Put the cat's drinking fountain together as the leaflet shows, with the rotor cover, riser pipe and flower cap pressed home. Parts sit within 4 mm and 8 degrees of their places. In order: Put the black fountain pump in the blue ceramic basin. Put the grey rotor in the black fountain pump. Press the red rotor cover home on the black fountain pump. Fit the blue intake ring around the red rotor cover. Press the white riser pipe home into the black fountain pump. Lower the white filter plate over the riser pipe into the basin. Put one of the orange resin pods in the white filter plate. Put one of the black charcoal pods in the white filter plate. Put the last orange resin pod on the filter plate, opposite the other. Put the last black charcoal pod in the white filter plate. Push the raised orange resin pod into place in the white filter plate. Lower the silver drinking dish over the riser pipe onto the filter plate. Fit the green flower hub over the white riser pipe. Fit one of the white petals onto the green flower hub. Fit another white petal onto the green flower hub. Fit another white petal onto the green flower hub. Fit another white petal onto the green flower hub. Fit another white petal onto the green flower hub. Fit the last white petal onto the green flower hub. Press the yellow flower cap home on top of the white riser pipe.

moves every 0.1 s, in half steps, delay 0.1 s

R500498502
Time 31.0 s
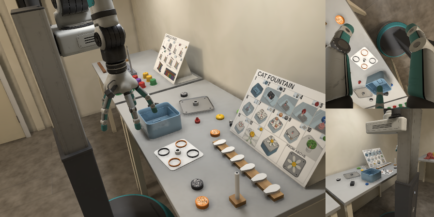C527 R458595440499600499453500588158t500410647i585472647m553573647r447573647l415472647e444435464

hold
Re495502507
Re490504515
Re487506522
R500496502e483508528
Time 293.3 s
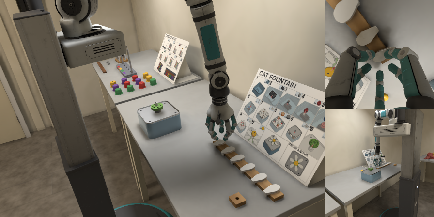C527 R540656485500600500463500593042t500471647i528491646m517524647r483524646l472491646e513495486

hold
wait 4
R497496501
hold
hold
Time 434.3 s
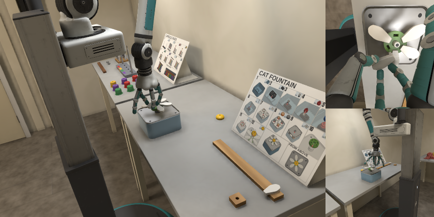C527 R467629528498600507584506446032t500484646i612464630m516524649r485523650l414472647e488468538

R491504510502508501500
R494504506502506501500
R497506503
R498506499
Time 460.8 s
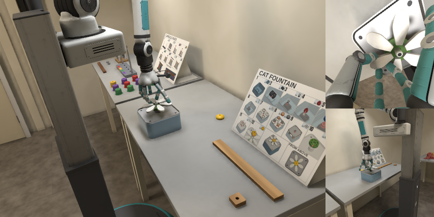C527 R468635551501600501411501455029t500478649i612464630m514519649r485517648l414472647e472470555

hold
hold
Rt500497500m502502500r498502500
hold
Rt500497500
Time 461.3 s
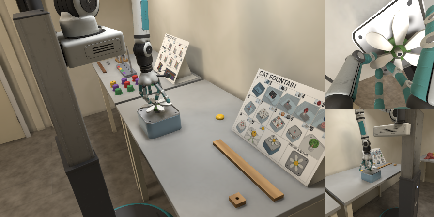C527 R468635551501600501411501455033t500476649i612464630m515520649r484518648l414472647e472470555

Rt500496499m502502500r498503500
Rm502502500r499502500
Rt500496500m501502500
Rt500495501m501502500
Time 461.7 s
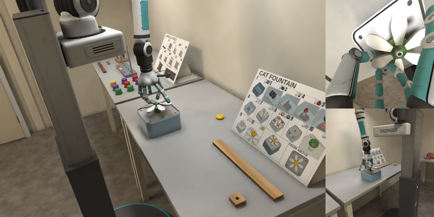C527 R468635551501600501411502455039t500472648i612464630m516522649r483521648l414472647e472470555

hold
Rt500498500m501501499
hold
Rm500500499
Rt500501499m499499499r500501500
Rt500502499m498497500r500502500
Rt500502499
Rt500502499m498497500r500502500
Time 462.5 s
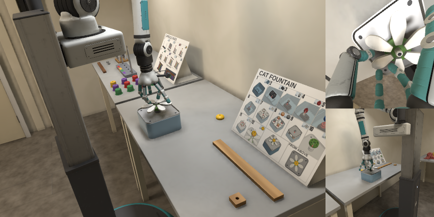C527 R468635551501600501411502455041t500469648i612464630m516522648r483521648l414472647e472470555

Rm497497499r500501499
Rm497496499
hold
hold
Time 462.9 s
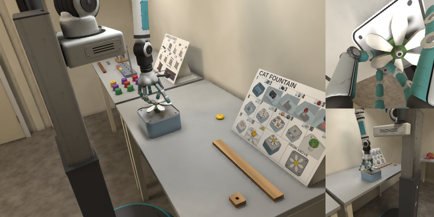C527 R468635551501600501411502455037t500471647i612464630m513518647r483523647l414472647e472470555

hold
hold
hold
R499490497
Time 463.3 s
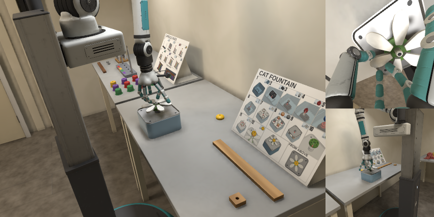C527 R468635551501600501411502455036t500471647i612464630m512517647r483523647l414472647e472470555

R501484498
R501480498
R503478499500502500500
R515476499500508500500
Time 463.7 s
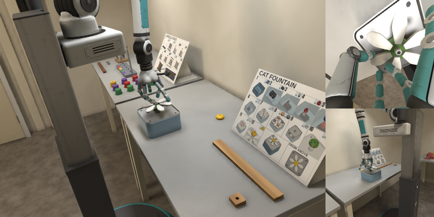C527 R469631551501600502411502455036t500471647i612464630m512517647r483523647l414472647e470466553

R534476498499518502500
R556482495499530502500
R572486492497540501500
R578492492498546499500
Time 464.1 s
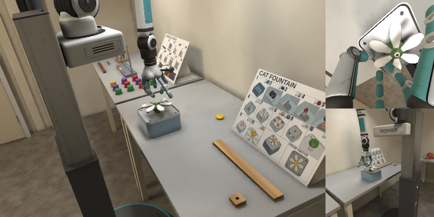C527 R478627551500600501404500471036t500471647i612464630m512517647r483523647l414472647e476463546

R576496493500548500500
R573498490500546500500
R573500490500546500500
R575506489500548500500
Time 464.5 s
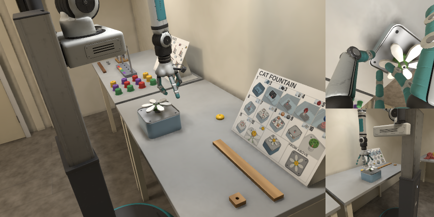C527 R493627550500600500400500502036t500471647i612464630m512517647r483523647l414472647e482463540

R575514489500548500500
R577522489500546500500
R579528490500546500500
R581532488501546498500
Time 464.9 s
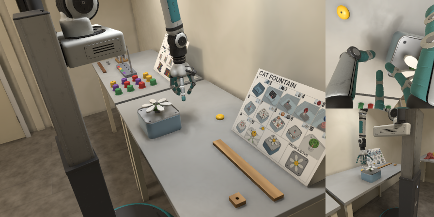C527 R512631548499600500409499541036t500471647i612464630m512517647r483523647l414472647e493470533

R580534486499546497500
R580534488498546499500
R579534490501546498500
R580538488501544498500
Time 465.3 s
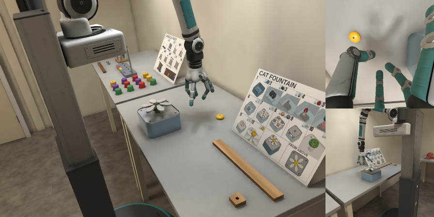C527 R530638546499600500429500571036t500471647i612464630m512517647r483523647l414472647e500481529

R578542487501542498500
R568548492500530500500
R552552496500516500500
R533550496501508498500
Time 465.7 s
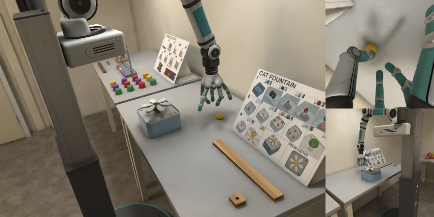C527 R546649544499600500450500587036t500471647i612464630m512517647r483523647l414472647e506496526

R518542495
R508532496501502498500
R503524497
R501512498
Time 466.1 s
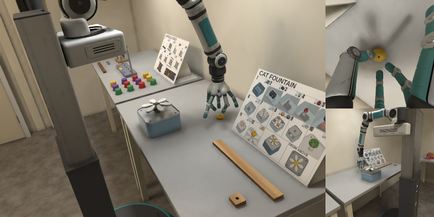C527 R550658544500600500453500588036t500471647i612464630m512517647r483523647l414472647e507505525

hold
hold
hold
Rt500495500m502502500r499502500
hold
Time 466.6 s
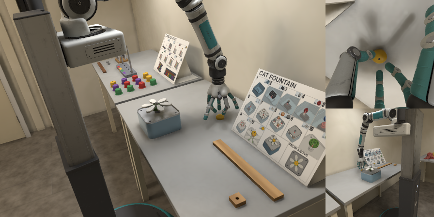C527 R550659544500600500453500588036t500471647i612464630m512517647r483523647l414472647e507505525

Rt500495500r499502500
Rt500498500m501502500r499502500
Rm501502500r498502500
Rm501502500r498503500
Rm501502500
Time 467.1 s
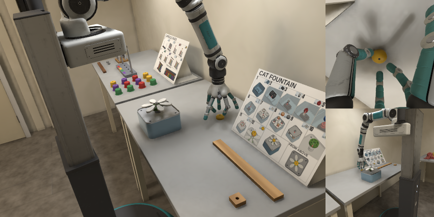C527 R550659544500600500453500588046t500465647i612464630m515520647r480527647l414472647e507505525

Rm502502500
Rm502502500
Rm502502500
Rm501502500
Rm501502500
R499500497m503504500
R499506496
R501512496m503504500
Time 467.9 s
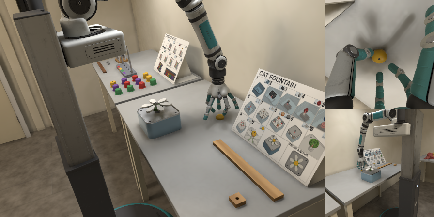C527 R550659544500600500453500588050t500465647i612464630m518524647r480528647l414472647e507505525

R501516498
R499518497
R499516497
R499512497
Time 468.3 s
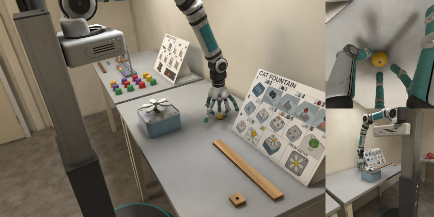C527 R550663543500600500453500588053t500465647i612464630m520528647r480528647l414472647e508509525

R499510497
R499506497
R499502497
R499500497
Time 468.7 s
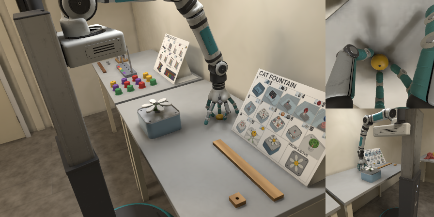C527 R550665543500600500453500588053t500465647i612464630m521528647r480528647l414472647e508511525

hold
hold
Rt500507501m497497501r503497501
hold
Rt500508500m497497501r503496501
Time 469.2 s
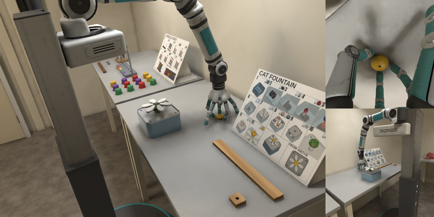C527 R550665543500600500453500588047t500470648i612464630m519526648r481526648l414472647e508512525

Rt500507499m497495500r503495500
Rm496495499r504495499
Rt500504500m496494499r504494499
Rt500505499m496494498r504493498
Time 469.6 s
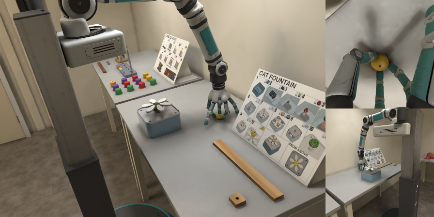C527 R550665543500600500453500588037t500475648i612464630m516522648r484523648l414472647e508511525

Rt500507498m496494498
Rt500509496m495493497
Rt500510495m494493496
Rt500511494m494493496
Rt500511493m493493496
Rt500492500m503504500r500499500
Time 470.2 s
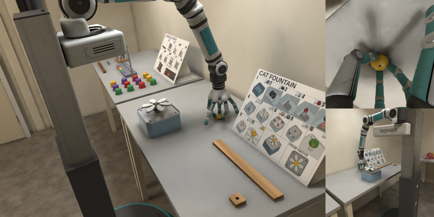C527 R550665543500600500453500588034t500477646i612464630m515520647r484522649l414472647e508511525

Rt500494499
Rt500493499r501500500
Rt500493500m502503500
Rt500496502m501501500
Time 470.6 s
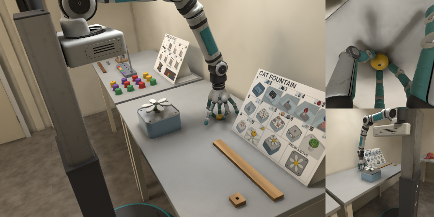C527 R550666543500600500453500588042t500469645i612464630m518524647r484522649l414472647e508512525

Rt500499502r499501499
Rt500502501r498502499
Rr498503500
Rr499502499
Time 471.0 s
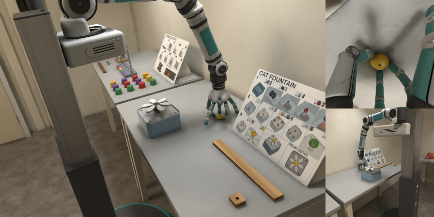C527 R550665543500600500453500588044t500469647i612464630m518524647r483523648l414472647e508512525

hold
hold
R500500500
R498502499
R499502497
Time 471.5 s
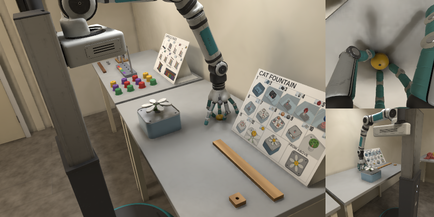C527 R550666543500600500453500588045t500469647i612464630m518524647r482525647l414472647e508512525

R499502497
hold
hold
hold
Rt500508500m497496500r503496501
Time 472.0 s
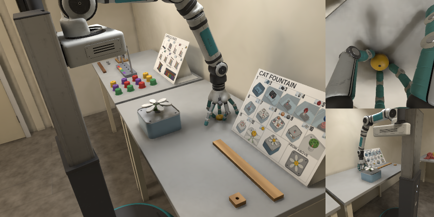C527 R550666543500600500453500588045t500469647i612464630m518524647r482525647l414472647e508512525

hold
Rm496495500r503496500
Rt500508498m496495499r504494499
Rt500511496m495494498r504493497
Rt500514494m495492497r505492496
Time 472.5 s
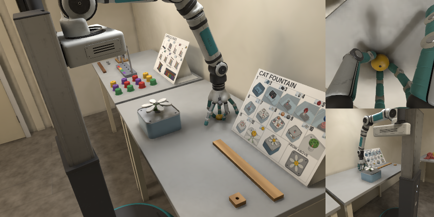C527 R550666543500600500453500588038t500474648i612464630m516523649r484522649l414472647e508512525

Rt500516493r505491496
Rt500517491
Rt500518490m495491496
hold
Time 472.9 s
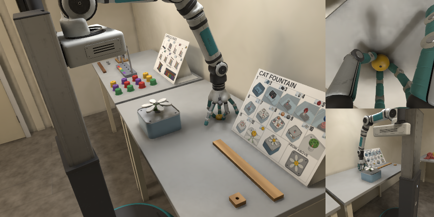C527 R550666543500600500453500588037t500477647i612464630m517524649r484522648l414472647e508512525

hold
R498496499
R498490499
R498484499
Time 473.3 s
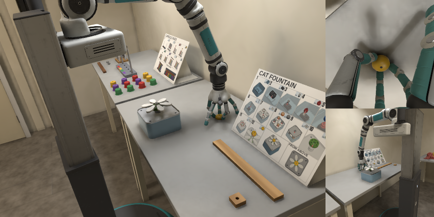C527 R550666543500600500453500588038t500478646i612464630m517525649r484523649l414472647e508512525

R497478497
R492472498
R489470496t500493504m496493497r504492497
R486470498t500483507m499498499r502496498
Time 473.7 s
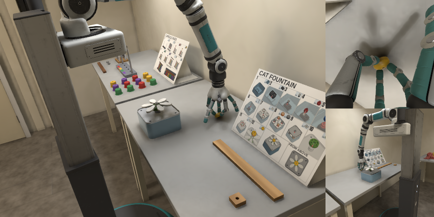C527 R549661543500600500453500588025t500488641i612464630m514519647r485520648l414472647e507507525

R485472500t500483508m499498499r502498499
R488482498t500496502m499498499
R494492498t500503499
Rt500505498
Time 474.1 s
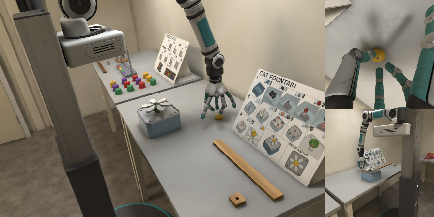C527 R546656543500600500453500588027t500473649i612464630m512515645r489514645l414472647e507501526

hold
Rt500490499i477508515m509513502r491513502l502501500
R501500498i469510517l505502500
R503502499i470510514l508503500
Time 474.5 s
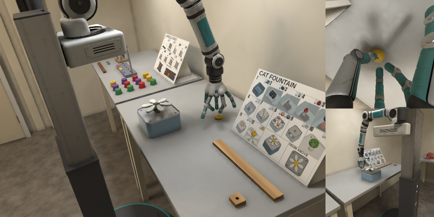C527 R547656543500600500453500588036t500472647i601467638m515520646r485520646l416473647e507501526

R503504499i480507505l509503499
R503506499i486505501l510503499
R504508499i488504500m500501500l510503499
R504508499i489503500l510503500
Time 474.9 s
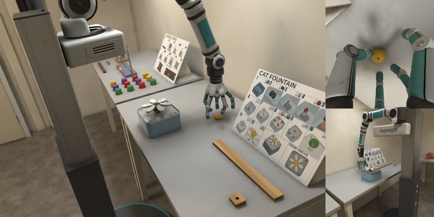C527 R547657543500600500453500588052t500466646i575476647m520527647r480527647l426476647e507503526

R503508499i490503500l510503500
R503508499i490503500l510503500
R501510498i489503500l511503500
R501510498i489504500l511504500
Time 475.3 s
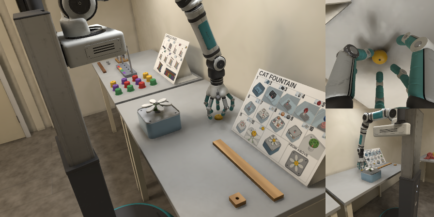C527 R548660544500600500453500588052t500466646i562480646m520528647r480527647l438480646e507505526

R500510500i489504500l511504500
R500510500i489504500l511504500
R499510497i489504500l511504500
R499508497i489503500l511504500
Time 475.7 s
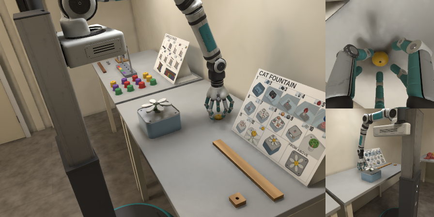C527 R548663544500600500453500588052t500466646i547485646m520528647r480527647l453485646e507509526

R499508497i489503500l511503500
R499508497t500501500i499500500m499498500r501499499l501500500
R499506497t500505499i497501499m496494498r504495498l503501499
R498506499t500499500i498501500m500501500r500501500l502501500
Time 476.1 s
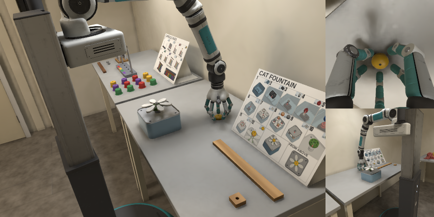C527 R548665544500600500453500588051t500466646i538488646m520527647r480527647l463488646e507510526

R498504499t500498500i496501500m501502500l504501500
R499502497i496501501l503501501
R501500498t500501500i499500500m501500500r500500499l501500500
Rt500500501i498501500m501501500r499501500l502501500
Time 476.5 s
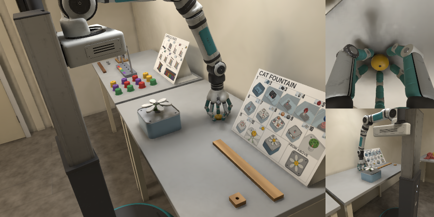C527 R548666543500600500453500588052t500466646i535488647m520527646r480527647l465489647e507511526

Ri498501500
Rt500499500
Rl501500500
hold
R499500497
R499502497
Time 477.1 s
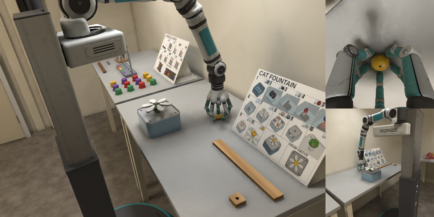C527 R548666544500600500453500588053t500466647i533489647m521528646r480528647l467489646e507512526

R499502497
hold
R498500499
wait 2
Rt500502500i498501500m499499500r501499500l501500500
Rt500505500i495502500m497496500r503496500l504501500
R499500497t500508500i492503500m495494500r505493500l508503500
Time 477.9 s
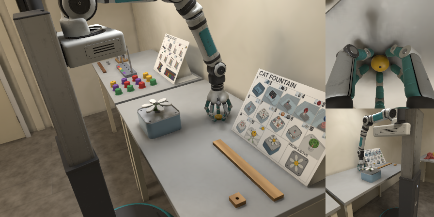C527 R548667544500600500453500588053t500466647i532489647m521528646r480528647l467489646e507512526

Rt500510500i490504500m494492500r506491500l510503500
Rt500511500i489504500m493491500r507490500l511504500
Rt500501499i498501499m499499499r502498499l501501499
Rt500504497i492502495m496495496r505494495l506502496
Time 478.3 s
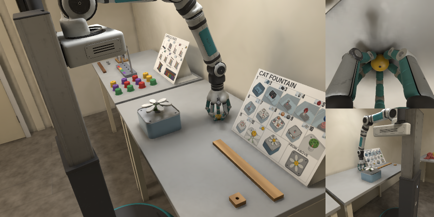C527 R548666544500600500453500588037t500475648i526492648m516522648r484522648l475492648e507512526

Rt500508494i488504492m493490493r508489492l511503493
Ri487504493m493490494l512504494
hold
hold
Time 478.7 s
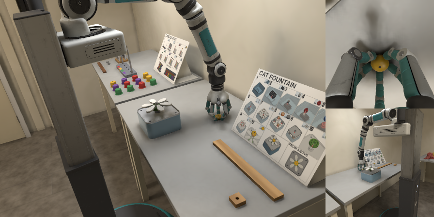C527 R548667544500600500453500588036t500474646i525492646m515521646r484521646l475492646e507512526

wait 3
R499494497
R498488499
R498482499
R497478497
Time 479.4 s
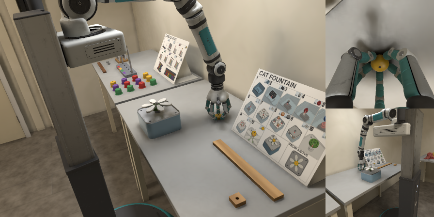C527 R548665544500600500453500588036t500474646i525492646m515521646r484521646l475492646e507510526

R493476496
R490474497
R485474500
R484476499
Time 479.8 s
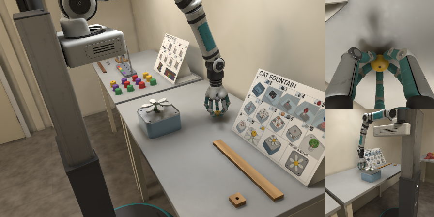C527 R547660543500600500453500588036t500474646i525492646m515521646r484521646l475492646e507506526

R490486499
R496494499
hold
hold
R484482497
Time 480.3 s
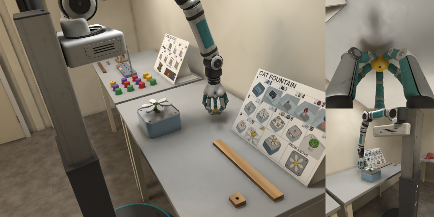C527 R545658543500600500453500588036t500474646i525492646m515521646r484521646l475492646e507502526

R467462498
R448442498
R434430496
R424430494
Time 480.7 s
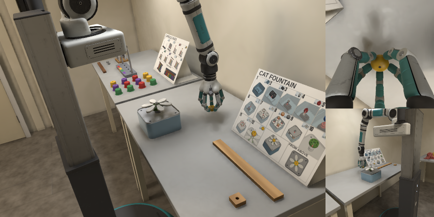C527 R537649543500600500453500588036t500474646i525492646m515521646r484521646l475492646e503488528

R416436494
R411440495
R409442496
R407444495
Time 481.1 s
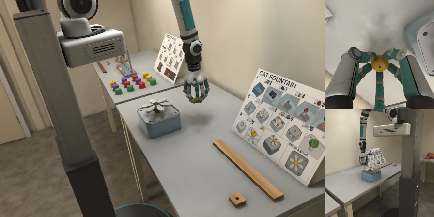C527 R518635543501600500453500588036t500474646i525492646m515521646r484521646l475492646e495471530

R408446493
R406456493
R403470494
R408482493
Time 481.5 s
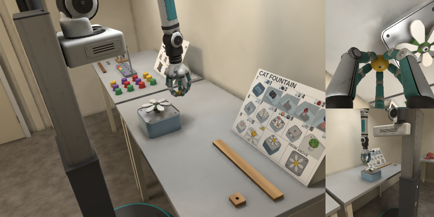C527 R498625542500600500453500588036t500475646i525492646m515521646r484521646l475492646e485460534

R415490491i488504495m495490495r507490494l511503495
R429496492
R446498493
R458500493
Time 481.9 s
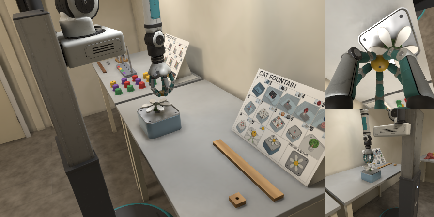C527 R481623541500600500453500588036t500474646i525491646m516521646r485521646l475492646e479459540

R468500494
R477502495
R481502494
hold
